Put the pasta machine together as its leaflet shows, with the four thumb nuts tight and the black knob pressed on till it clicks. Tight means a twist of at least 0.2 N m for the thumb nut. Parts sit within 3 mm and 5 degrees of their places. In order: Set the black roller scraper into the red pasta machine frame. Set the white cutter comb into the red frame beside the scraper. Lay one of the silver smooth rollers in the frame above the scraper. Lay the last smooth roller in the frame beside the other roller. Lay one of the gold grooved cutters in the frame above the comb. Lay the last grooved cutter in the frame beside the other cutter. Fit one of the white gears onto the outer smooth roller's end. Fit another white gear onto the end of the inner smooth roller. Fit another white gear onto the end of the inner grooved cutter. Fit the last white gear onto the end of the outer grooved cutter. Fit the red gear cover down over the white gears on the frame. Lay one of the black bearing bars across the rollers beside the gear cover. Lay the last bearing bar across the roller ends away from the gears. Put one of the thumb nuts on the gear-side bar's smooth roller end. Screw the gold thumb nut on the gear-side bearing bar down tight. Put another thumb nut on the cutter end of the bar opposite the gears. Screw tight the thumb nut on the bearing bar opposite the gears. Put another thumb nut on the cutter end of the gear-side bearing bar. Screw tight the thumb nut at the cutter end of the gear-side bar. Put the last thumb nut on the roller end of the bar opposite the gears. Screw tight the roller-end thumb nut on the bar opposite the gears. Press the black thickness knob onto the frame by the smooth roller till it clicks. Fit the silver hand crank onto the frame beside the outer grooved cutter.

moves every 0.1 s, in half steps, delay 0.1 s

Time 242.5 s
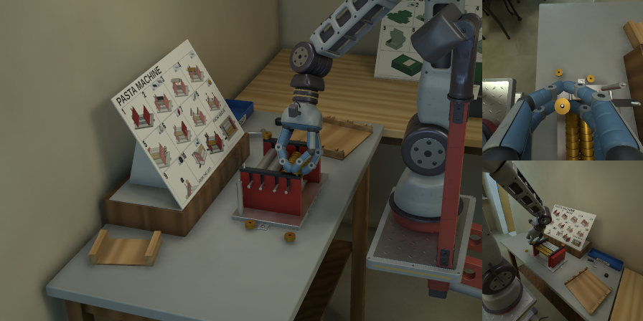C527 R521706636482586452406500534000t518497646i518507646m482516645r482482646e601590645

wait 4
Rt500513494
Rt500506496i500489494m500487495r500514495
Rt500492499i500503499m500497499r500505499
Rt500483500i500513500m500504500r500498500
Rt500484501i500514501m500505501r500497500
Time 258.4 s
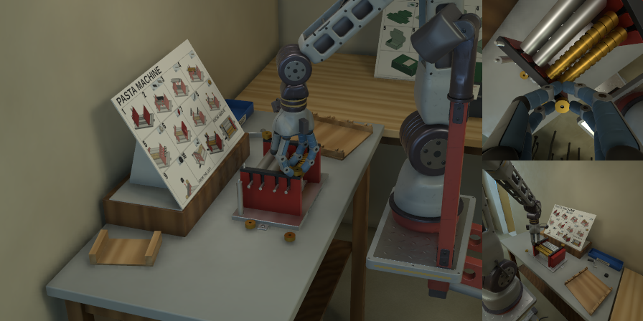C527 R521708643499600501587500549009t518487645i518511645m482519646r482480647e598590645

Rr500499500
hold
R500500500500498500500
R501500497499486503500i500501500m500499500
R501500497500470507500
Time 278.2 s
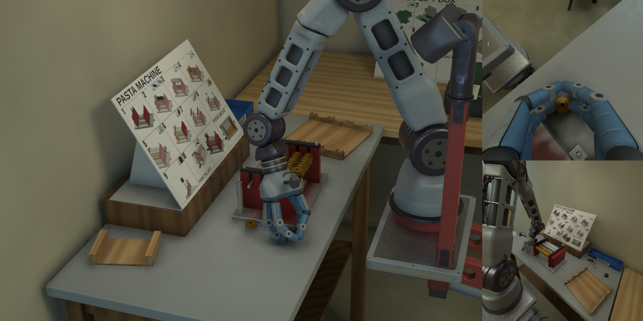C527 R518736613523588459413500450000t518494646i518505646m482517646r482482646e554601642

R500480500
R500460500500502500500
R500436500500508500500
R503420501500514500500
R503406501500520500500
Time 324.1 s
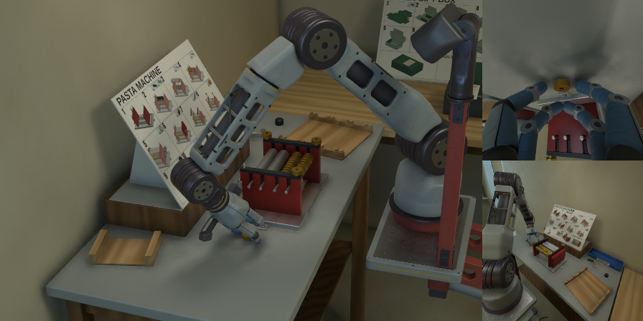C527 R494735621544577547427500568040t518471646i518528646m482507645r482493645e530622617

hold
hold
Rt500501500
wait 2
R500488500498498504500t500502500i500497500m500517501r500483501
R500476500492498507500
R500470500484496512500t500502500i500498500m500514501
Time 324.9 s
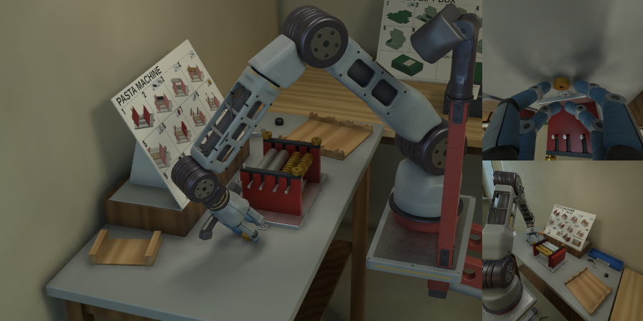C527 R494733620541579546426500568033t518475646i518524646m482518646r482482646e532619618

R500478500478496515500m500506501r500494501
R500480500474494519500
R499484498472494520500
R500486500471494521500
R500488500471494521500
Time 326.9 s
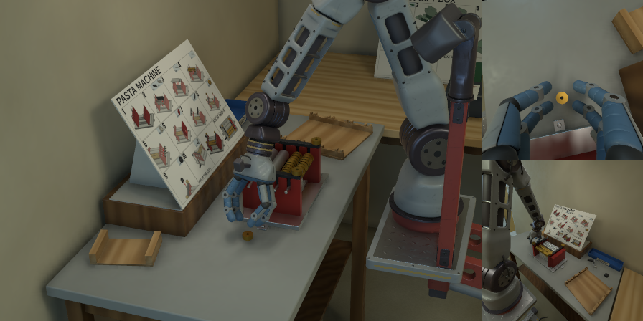C527 R492728618477589461414500550031t518476646i518524646m482524647r482476647e564597644

R500506500498500501500
hold
hold
R499508494
R498520489
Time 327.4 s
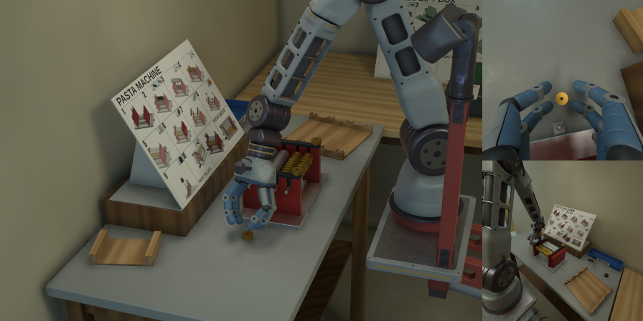C527 R492730617476588460414500551031t518476646i518524646m482524647r482476647e561598644

R498530489500498500500
R499532494
R500528496
R500518496
R499508498
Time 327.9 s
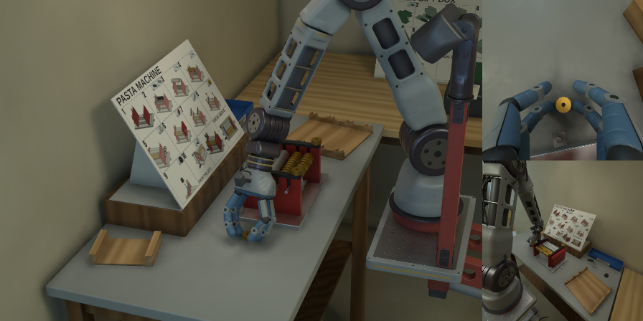C527 R492736615477588459413500550031t518476646i518524646m482524647r482477646e555600643

hold
hold
R499502498t500503500i500497500m500497500r500503500
R498498497t500505500i500495500m500495500r500504500
hold
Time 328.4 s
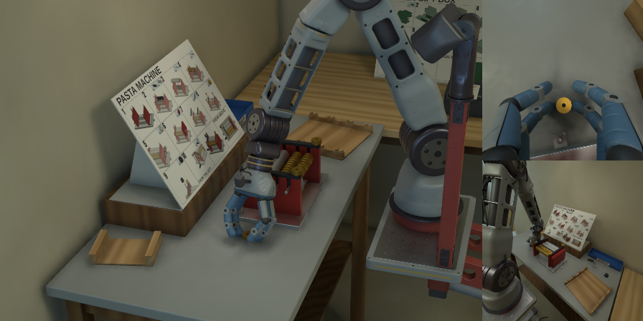C527 R491736615477589460413500550026t518479646i518522646m482522647r482478646e555600643

Rt500505500i500495500m500495500r500504500
Rt500505500i500495500m500495500r500504500
Rt500505500i500495500m500499500r500504500
Rt500505500i500495500r500499500
Rt500505500i500495500m500500499
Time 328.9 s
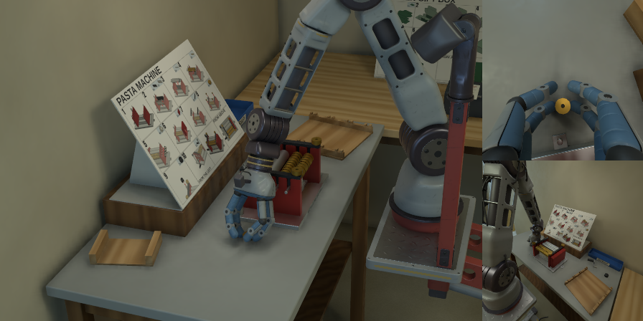C527 R491736615477588460413500550011t518487646i518514647m482519647r482481647e555600643

Rt500505500i500495500
Rt500505500i500495500
Rt500505500i500495500
Rt500504500i500495500
Rt500501500i500499500m500499500r500502500
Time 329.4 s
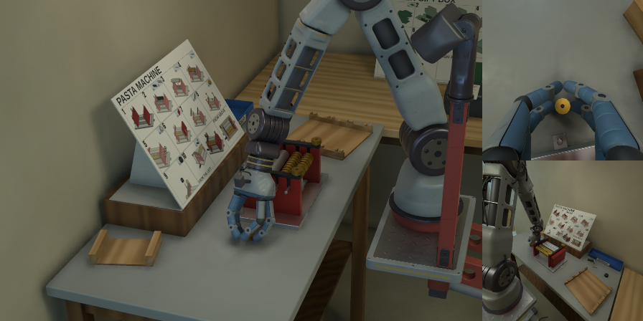C527 R491736615477588460413500550000t518494647i518508647m482519646r482480647e555600643

Rt500503498i500494497m500493498r500507498
Rt500508495i500487493m500486495r500514495
Rt500512493i500481490m500480492r500520492
hold
Ri500483491
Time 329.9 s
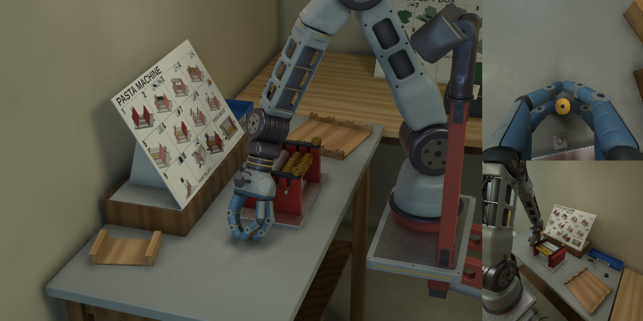C527 R491736615477588460413500550000t518495645i518506646m482517646r482482646e555600643

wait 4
R499482503
R499462503
R500440507500498500500
R497428515500496500500
R496420530500492500500
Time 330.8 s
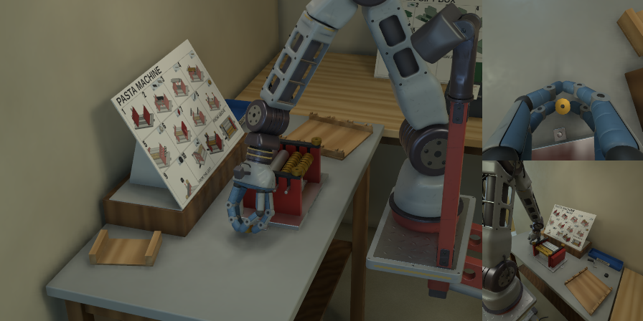C527 R491727616477588459413500549000t518495645i518506646m482517646r482482646e565596644

R495418540500490500500
R493420552500490500500
R493426560500488500500r500518493
R494432566500488500500
R494438566500490500500
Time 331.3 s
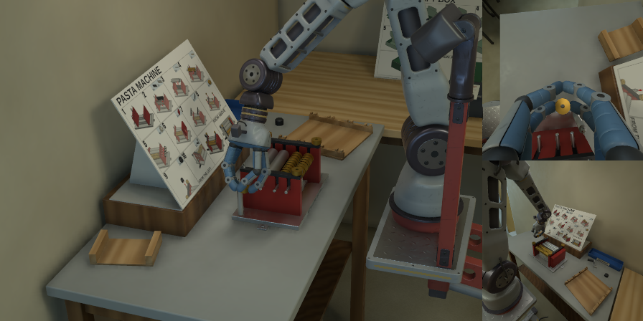C527 R490707629480588457409499541000t518495645i518506646m482517646r482482646e577593648

R493454564499492498500
R494474554501492497500
R497500534502494499500
R498516513
R499518503
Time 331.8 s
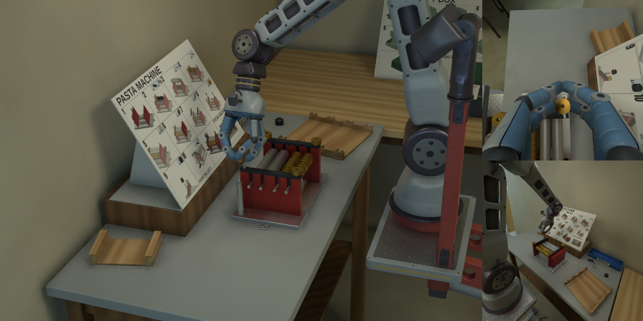C527 R489700642484588456406500535000t518495645i518506646m482517646r482482646e576593651

hold
hold
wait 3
R501500502498500501500
R501500506497500502500
R502500511494500501500
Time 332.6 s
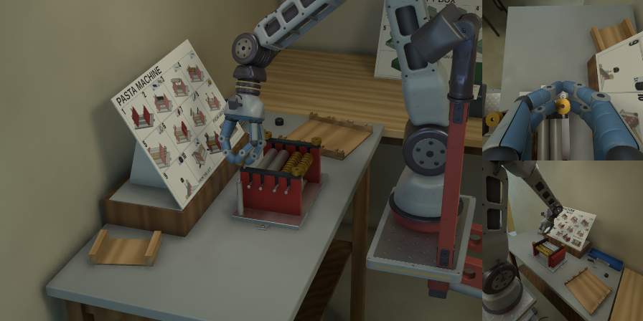C527 R489701642483588456406500535000t518495645i518506646m482517646r482482646e576593651

R502500512
R504498511497500502500
R504498511495500503500
R505500513
R504504511
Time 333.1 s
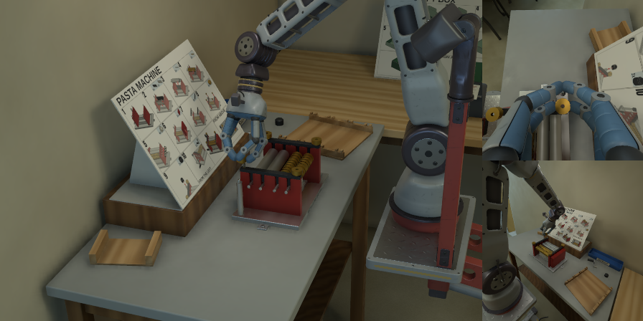C527 R490701644482586452406499535000t518495645i518506646m482517646r482482646e576593652

R504502511
R503504510
R503506505
R501508502
R500510500
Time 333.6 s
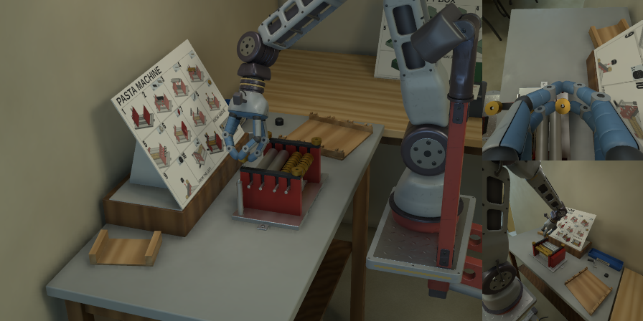C527 R490702647482586451406500535000t518495645i518506646m482517646r482482646e575594653

R500510500
R500512500
R500500500
Rm500482493
hold
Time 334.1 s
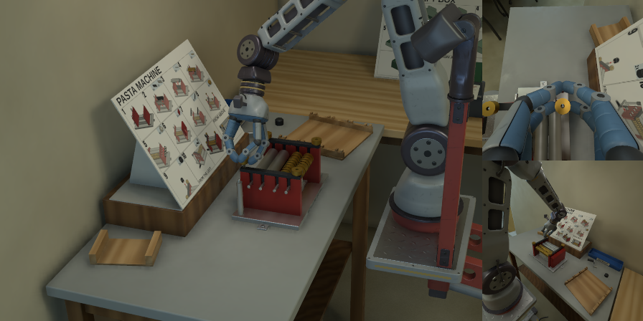C527 R490703647482586452406500535000t518495645i518506646m482517646r482482646e574594654

hold
hold
hold
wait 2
R501500502
R500500504
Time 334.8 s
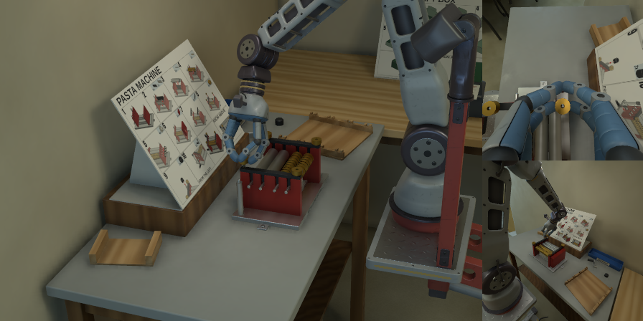C527 R490703647482586452406500535000t518495645i518506646m482517646r482482646e574594654

hold
R499500503
hold
R500500500
R499500498
R501500497
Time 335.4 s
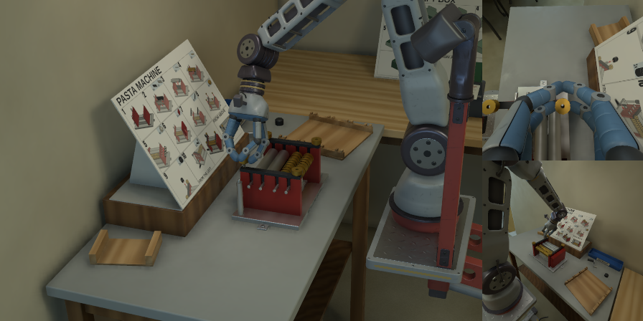C527 R490704648482586451406500535000t518495645i518506646m482517646r482482646e574594654

hold
R503500501
hold
R499500503
R498504501
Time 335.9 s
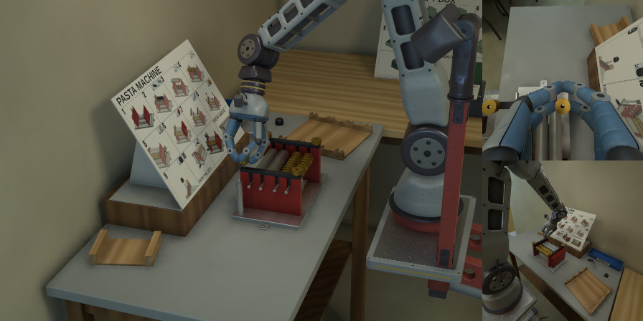C527 R491704648482586451406500535000t518495645i518506646m482517646r482482646e574594654

R499508498
R499510498
R500512500
R500512500
R500510500
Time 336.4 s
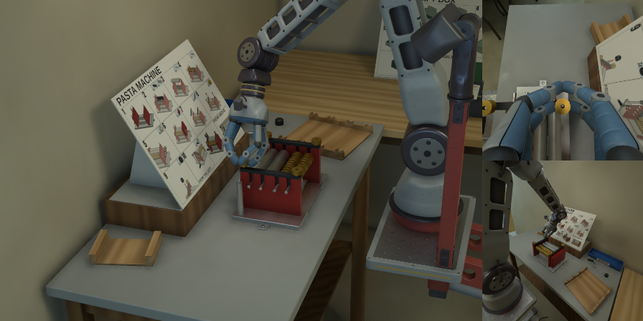C527 R491706647482585451406500535000t518495645i518506646m482517646r482482646e573594654

R500498500
R500498500
hold
hold
hold
hold
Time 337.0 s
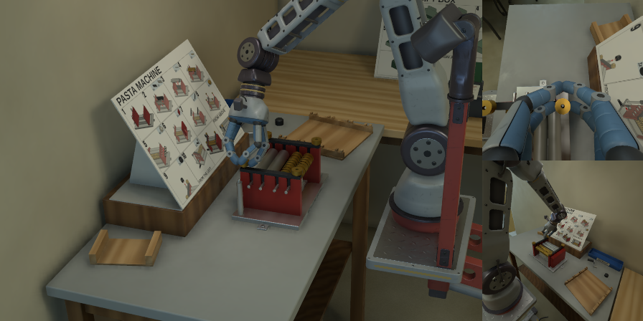C527 R491706647482586452406500535000t518495645i518506646m482517646r482482646e573594654

hold
Rt500509496i500486493m500484494r500516494
Rt500499499i500497497m500492497r500509497
Rt500488501i500510500m500501500r500499500
Rt500484501i500515501m500504501r500497501
Rm500504501r500497501
hold
Rm500501500
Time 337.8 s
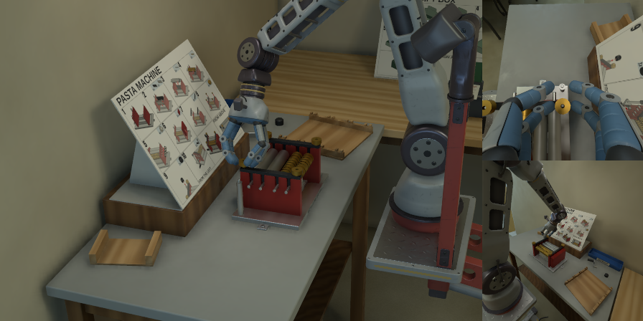C527 R490706648482586452406500535025t518479647i518520646m482521647r482479647e573594654

hold
R496500489503500498500
R489500465509500495500
R505498465509500495500
R543498494
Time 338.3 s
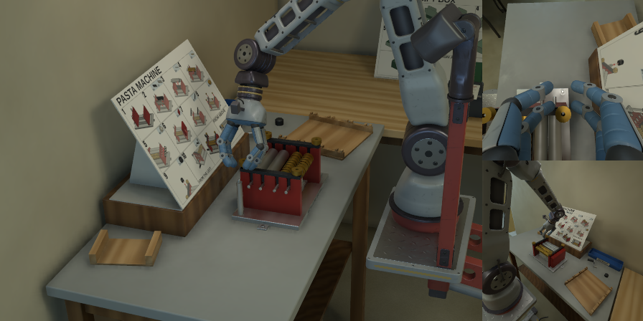C527 R490706643484588455406501534026t518479647i518521646m482521647r482479647e573594652

R548500539502500499500
R515502579
R473502569m500483497
R433500508m500489498
R439502445m500497499
